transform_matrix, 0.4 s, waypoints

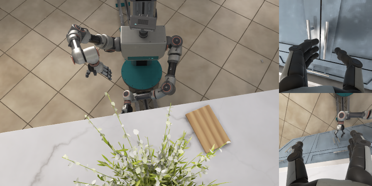R 470 -302 598, 0 0 -100, 0 100 0, 126, tips 0 -75 145, 23 74 147, 0 74 147, -23 74 147. L 663 -148 176, 100 -7 0, 7 100 0, 44, tips 0 35 145, 23 -26 147, 0 -26 147, -23 -26 147. Base. Camera 1136 -69 1790, -41 2 -91, 3 100 1
right matrix: -1.000 0.001 0.002 0.470 0.001 1.000 0.002 -0.302 -0.002 0.002 -1.000 0.598; gripper: 0.126; thumb: 0.000 -0.075 0.145; index: 0.023 0.074 0.147; middle: 0.000 0.074 0.147; ring: -0.023 0.074 0.147
left matrix: -0.002 0.068 0.998 0.663 0.000 0.998 -0.068 -0.148 -1.000 0.000 -0.002 0.176; gripper: 0.044; thumb: 0.000 0.035 0.145; index: 0.023 -0.026 0.147; middle: 0.000 -0.026 0.147; ring: -0.023 -0.026 0.147
base: 0.000 0.000 0.000

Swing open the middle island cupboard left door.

right matrix: -1.000 0.001 0.002 0.470 0.001 1.000 0.002 -0.303 -0.002 0.002 -1.000 0.598
left matrix: -0.002 0.074 0.997 0.667 0.002 0.997 -0.074 -0.149 -1.000 0.002 -0.002 0.176; gripper: 0.033; thumb: 0.000 0.024 0.143; index: 0.023 -0.023 0.145; middle: 0.000 -0.023 0.145; ring: -0.023 -0.023 0.146
base: -0.001 0.000 0.000
